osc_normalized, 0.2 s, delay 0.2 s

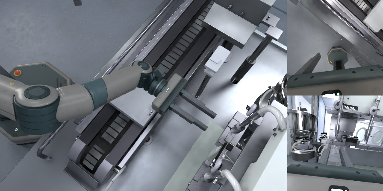R 874 -521 281, 70 -71 0, -71 -70 0, 38. L 523 -8 348, 0 0 -100, 0 -100 0, 128. Camera 646 -701 1053, 6 35 -93, 99 -15 1

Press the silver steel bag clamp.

[0.053, -0.051, -0.023, 0.000, 0.000, 0.000, 0.67, 0.000, 0.000, 0.000, 0.000, 0.000, 0.000, -1.00]
